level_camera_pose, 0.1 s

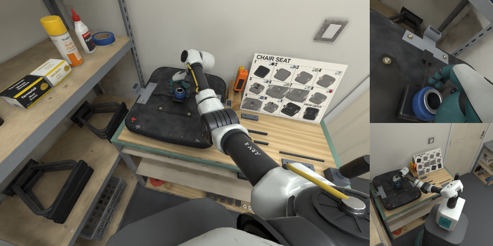R -25 534 635, -2 100 2, -88 -2 48, 75, tips 15 2 124, 24 92 125, 6 92 125, -10 40 66, -21 39 59. Base. Head -20 50. Camera 677, 0 78 63, 100 0 0
R494634409498600502412498548075t500500500i500500500m500500500r500500500l500500500 B500500500 E500500

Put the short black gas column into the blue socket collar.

R494632409499600501412498548075i500501500
